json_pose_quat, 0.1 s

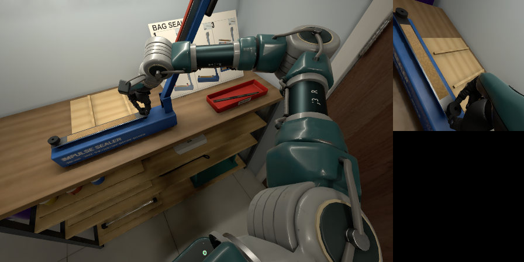R 550 -160 99, 0 0 -100, 94 35 0, 10, tips 15 30 124, 16 66 125, 6 43 71, -9 40 64, -21 39 57. Base. Camera 113 -52 470, 51 -40 -77, -62 -79 0
{"arm": {"position": [0.550, -0.160, 0.099], "rotation": [0.001, 0.570, 0.822, 0.001], "gripper": 0.010, "thumb": [0.015, 0.030, 0.124], "index": [0.016, 0.066, 0.125], "middle": [0.006, 0.043, 0.071], "ring": [-0.009, 0.040, 0.064], "little": [-0.021, 0.039, 0.057]}, "base": [0.000, 0.000, 0.000]}

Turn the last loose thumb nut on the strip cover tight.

{"arm": {"position": [0.550, -0.160, 0.098], "rotation": [0.000, 0.725, 0.689, -0.003], "gripper": 0.000, "thumb": [0.017, 0.045, 0.120], "index": [0.018, 0.051, 0.121], "middle": [0.006, 0.043, 0.068], "ring": [-0.009, 0.040, 0.061], "little": [-0.020, 0.039, 0.055]}}
